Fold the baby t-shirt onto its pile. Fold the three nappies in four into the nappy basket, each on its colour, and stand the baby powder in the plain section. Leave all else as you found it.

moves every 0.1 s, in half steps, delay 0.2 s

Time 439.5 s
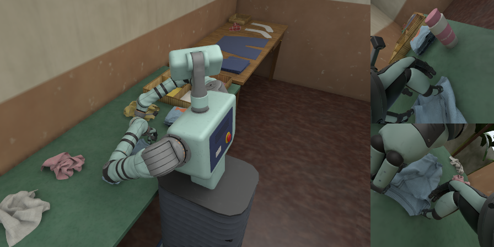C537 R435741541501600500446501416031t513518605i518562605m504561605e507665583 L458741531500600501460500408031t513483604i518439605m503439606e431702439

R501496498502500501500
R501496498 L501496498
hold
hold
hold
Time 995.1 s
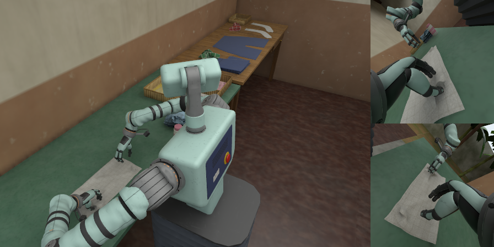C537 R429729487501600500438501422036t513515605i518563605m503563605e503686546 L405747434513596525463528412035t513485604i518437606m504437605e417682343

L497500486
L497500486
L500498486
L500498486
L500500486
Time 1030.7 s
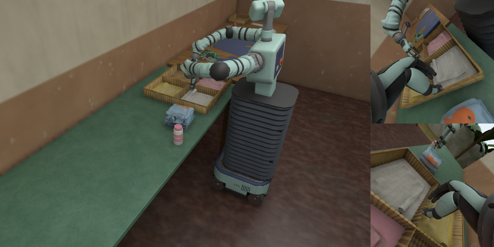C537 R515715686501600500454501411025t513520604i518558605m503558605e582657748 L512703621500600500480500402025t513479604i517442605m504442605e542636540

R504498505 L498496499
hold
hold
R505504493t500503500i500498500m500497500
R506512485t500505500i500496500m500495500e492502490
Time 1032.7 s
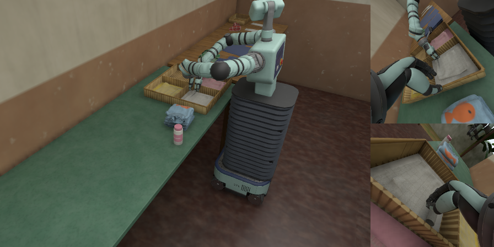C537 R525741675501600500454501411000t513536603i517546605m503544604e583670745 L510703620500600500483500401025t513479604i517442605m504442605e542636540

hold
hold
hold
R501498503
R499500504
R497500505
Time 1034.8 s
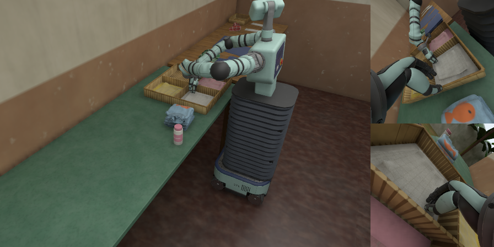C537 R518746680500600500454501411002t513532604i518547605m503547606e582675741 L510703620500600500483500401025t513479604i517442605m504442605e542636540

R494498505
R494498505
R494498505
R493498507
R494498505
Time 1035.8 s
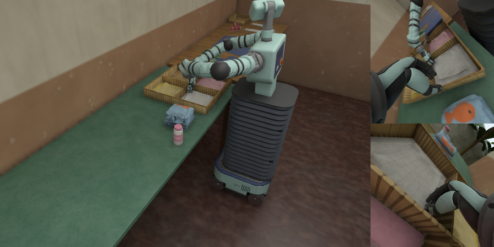C537 R513746682500600500454501411002t513532604i518547605m503547606e581677739 L510703620500600500483500401025t513479604i517442605m504442605e542636540

R503466502
R503452502 L504496501
R504442501
R504438501500502500500e494456515
R503438502500504500500
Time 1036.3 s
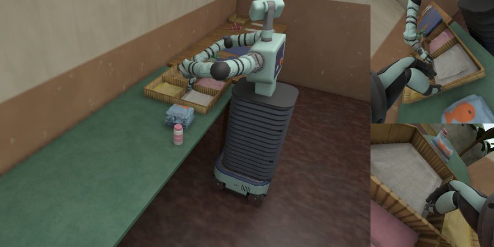C537 R513739682500600501454501411002t513532604i518547605m503547606e581673741 L510703620500600500483500401025t513479604i517442605m504442605e542636540

R504436505498506499500
R505436506498506499500
R509438508500508500500
R514440512500510500500
R517444514500510500500
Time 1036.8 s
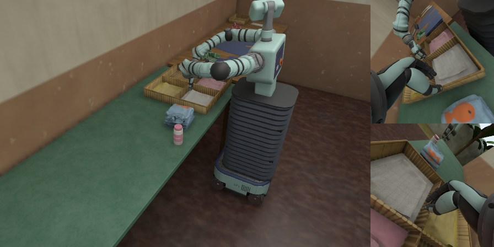C537 R514722683500600500449500414002t513532604i518547605m503547606e581661746 L510703620500600500483500401025t513479604i517442605m504442605e543636540

R521444515500510500500
R528446516498512499500e520452524
R529450518498510499500
R526460515501508498500
R520472509501506498500
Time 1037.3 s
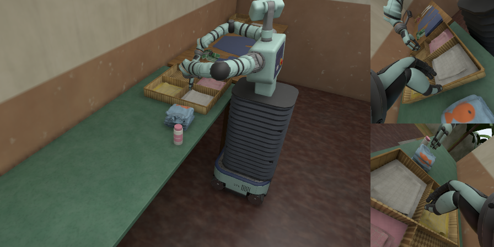C537 R519708687500600500440500420002t513532604i518547605m503547606e586648753 L510703620500600500483500401025t513479604i517442605m504442605e543636540

R512484503
hold
hold
hold
hold
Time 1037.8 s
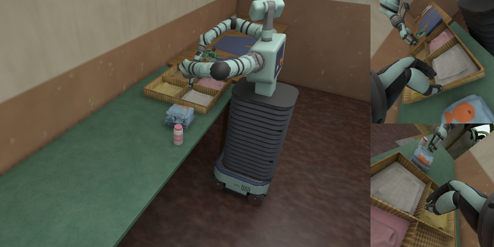C537 R522703689501600501438501422002t513532604i518547605m503547606e589643756 L510703620500600500483500401025t513479604i517442605m504442605e542636540

B500502500
B500507500
B500515500
B500524500
B499532499
B499540499
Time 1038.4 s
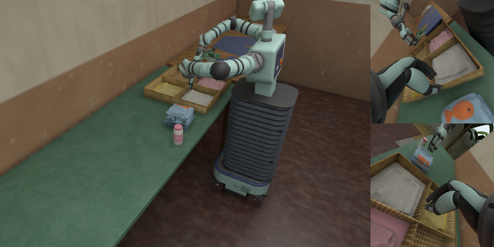C537 R521703687500600500438500422003t513532604i518547605m503547606e587643753 L509702618500600500483500401025t513479604i517442605m504442605e541636537

R499496494 B499547500
B499552500
B499557499
B499562499
B499565499
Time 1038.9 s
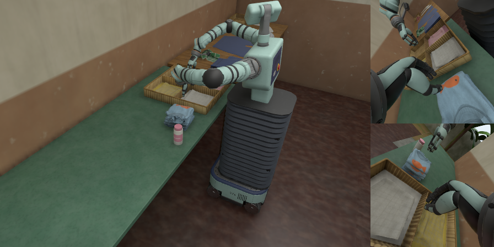C537 R511703666501600500438501422002t513532604i518547605m503547606e577643732 L499703597500600500483500401025t513479604i517442605m504442605e531636516

B499568499
B499570499
B499570499
B499569500
B499568500
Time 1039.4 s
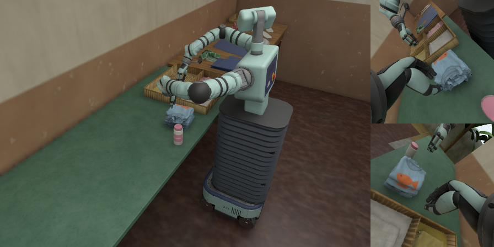C537 R495703634501600500437501422002t513532604i518547605m503547606e562643700 L482703565500600500482500402025t513479604i517442605m504442605e514636484

B499566499
B499562499
B500557499
B500552499
B499546500
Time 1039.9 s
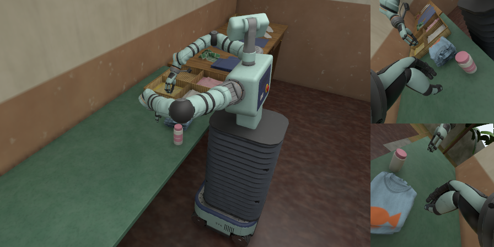C537 R478703601501600501437501422002t513532604i518547605m503547606e546643667 L466703532500600500482500402025t513479604i517442605m504442605e497636452

B499539500
B500532499
B500524499
B499516500
B500508500
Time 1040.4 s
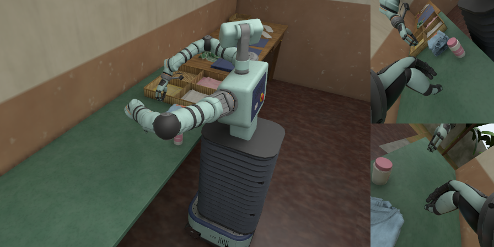C537 R467703580501600501437501422002t513532604i518547605m503547606e535643647 L455703511500600500482500402025t513479604i517442605m504442605e486636431

hold
hold
hold
hold
hold
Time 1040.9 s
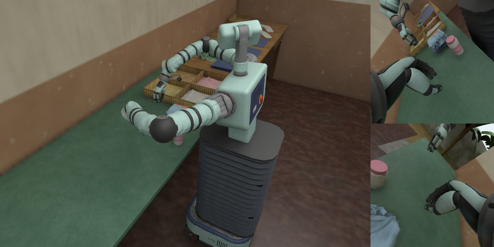C537 R465703577501600500437501422002t513532604i518547605m503547606e533643643 L453703508500600500482500402025t513479604i517442605m504442605e484636427

hold
hold
hold
hold
R513498487t500498500i500501500m500502499
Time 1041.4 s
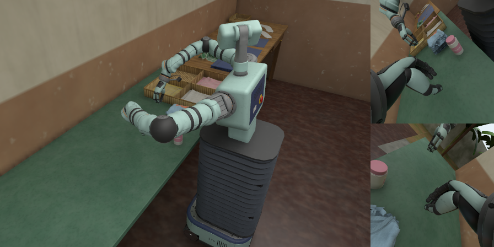C537 R465703576501600501437501422002t513532604i518547605m503547606e533643642 L453703507500600500482500402025t513479604i517442605m504442605e484636427

R524498473t500492500i500507500m500507499
R533500459500502500500t500487500i500512500m500512500
R538502451t500483500i500517500m500515500
R541500448500502500500t500481500i500519500m500517500
R539498449500502500500t500481500i500519500m500518500
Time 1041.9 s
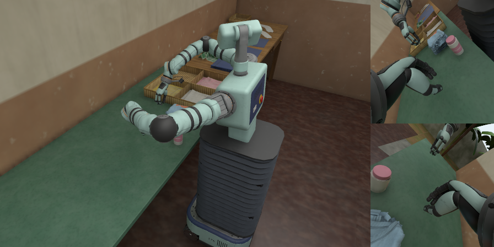C537 R469703571501600501436501423014t513526604i518552605m503552605e532641641 L453703508500600500482500402025t513479604i517442605m504442605e484636427

R540500452t500481500i500518500m500520500
R539502457500502500500t500482500i499516500m500520500
R538504458497504501500t500485499i499511500m500516500
R537506460
R535510463500502500500i500504499
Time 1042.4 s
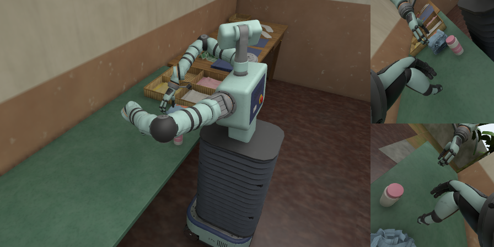C537 R480704558501600501435501424069t512499605i518581605m503580605e528638637 L453703508500600500482500402025t513479604i517442605m504442605e484636427

R533518467
R533530469500502500500
R531540473
R524536480
R518524488
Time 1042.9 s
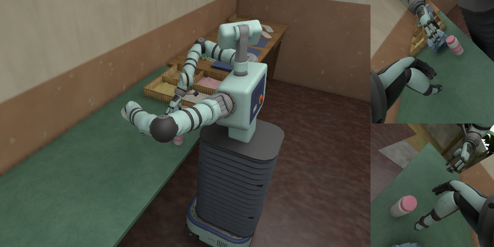C537 R488709548500600500433500426081t512490603i518588604m503589605e524642633 L453703508500600500482500402025t513479604i517442605m504442605e484636427

R512512493500502500500
hold
hold
hold
hold
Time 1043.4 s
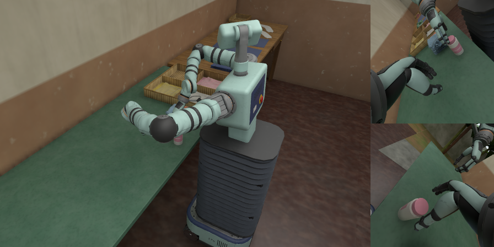C537 R492716544501600500432501427081t512490603i518589604m503589605e523649631 L453703508500600500482500402025t513479604i517442605m504442605e484636427

hold
R502498501
hold
R502498501
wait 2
R504506501
R504516501
R503526502
R503534502
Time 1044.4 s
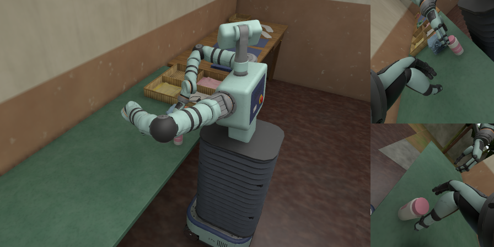C537 R492717544501600500432501427081t512490603i518589604m503589605e523650631 L453703508500600500482500402025t513479604i517442605m504442605e484636427

R504536501
R506536499500498500500
R506534499
R504532501
R504526501
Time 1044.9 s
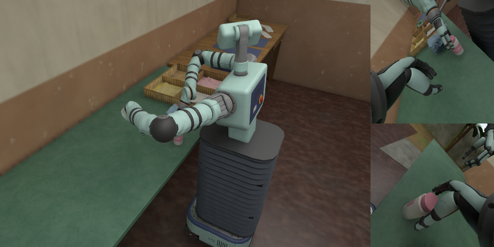C537 R492727544501600500433501426081t512490603i518589604m503589605e523658630 L453703508500600500482500402025t513479604i517442605m504442605e484636427

R504518498
hold
hold
R503498502
hold
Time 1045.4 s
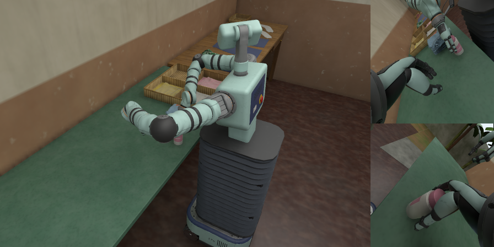C537 R492733544501600500433501426081t512490603i518589604m503589605e523664630 L453703508500600500482500402025t513479604i517442605m504442605e484636427

Rt500507501i500497501m500497500
Rt500509501i500495501m500495500
Rm500495500
R503496499t500506500i500495500m500495500
Rt500505500i500496500m500495500
Rt500506500i500496500m500495500
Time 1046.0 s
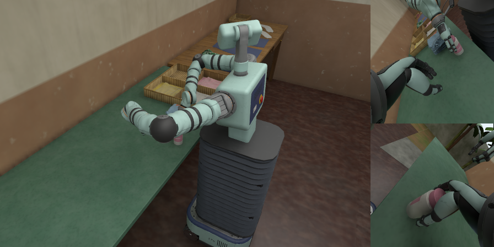C537 R493733544501600500433501426074t513498604i517584606m503585605e523664630 L453703508500600500482500402025t513479604i517442605m504442605e484636427

Rt500506500i500496500m500495500
Rt500506500i500496500m500495500
Rt500506500i500496500m500495500
Rt500505500i500496500m500495500
Rt500505500i500496500m500495500
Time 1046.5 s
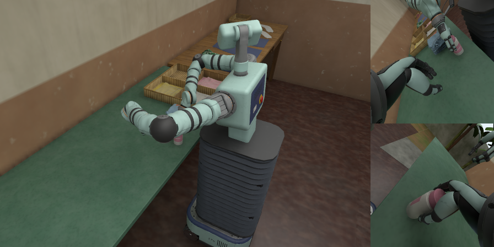C537 R493733544501600500433501426060t513505604i517578605m503578605e523664630 L453703508500600500482500402025t513479604i517442605m504442605e484636427

Rt500504500i500496500m500495500
Rt500499500i500496500m500495500
Ri500496500m500495500
Rt500502500i500499500m500499500
Rt501511499i500497500m500499500
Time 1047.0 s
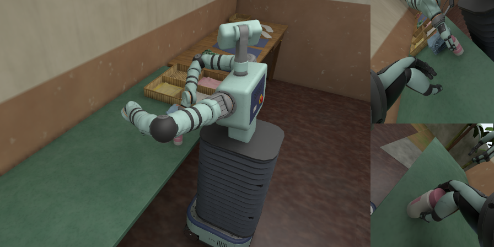C537 R493733544501600500433501426049t513510604i517572605m503572605e523664630 L453703508500600500482500402025t513479604i517442605m504442605e484636427

Rt501518498i500493500m500498500
Rt501518497i500490499m500496499
Ri500488499m500494499
Rm500493499
hold
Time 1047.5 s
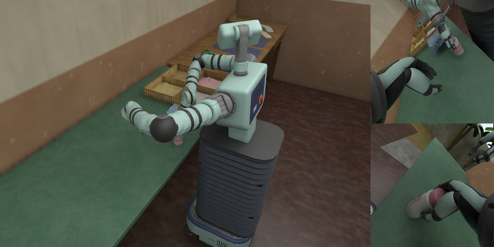C537 R493733544501600500433501426046t513513604i518571605m503571605e523664630 L453703508500600500482500402025t513479604i517442605m504442605e484636427

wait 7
R504486501
R504472501
R503460499
R503450499e494458501
R503446502500502500500e496452502
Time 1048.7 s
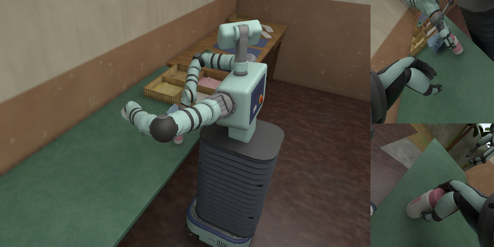C537 R493730544501600500433501426046t513512604i518571605m503570605e523662630 L453703508500600500482500402025t513479604i517442605m504442605e484636427

R503446502e499452504
R503446502e501452503
R503446502e501454503
R502448501e502456501
R501450503e504456501
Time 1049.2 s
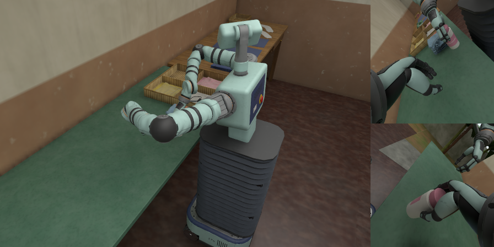C537 R493715544501600500432501427046t513512604i518571605m503570605e523650631 L453703508500600500482500402025t513479604i517442605m504442605e484636427

R501452506e508458506
R503456509e510464507
R499458519499502502500e517466514
R498460528499504502500
R498462535500504500500
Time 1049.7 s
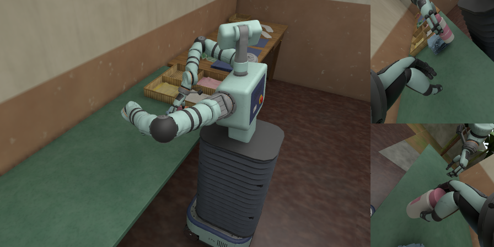C537 R493703546501600500432501427046t513512604i518571605m503570605e524638632 L453703508500600500482500402025t513479604i517442605m504442605e484636427

R497466539
R498472535500502500500
R497480525
R500488514
R502494504
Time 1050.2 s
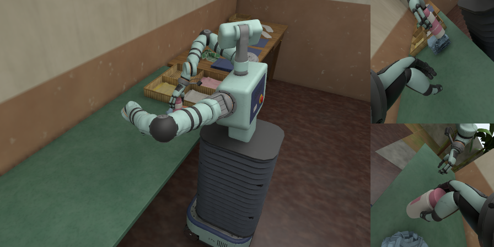C537 R491695555500600500430500429046t513512604i518571605m503570605e532631638 L453703508500600500482500402025t513479604i517442605m504442605e484636427

hold
hold
hold
B500495500
B501487500
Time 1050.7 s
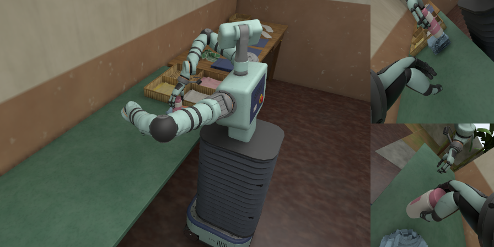C537 R491694556500600500430500429046t513512604i518571605m503570605e533630639 L453703508500600500482500402025t513479604i517442605m504442605e484636427

B501477500
B501468500
Rt500516498m501494499 B502459500
B502451500
B502445500
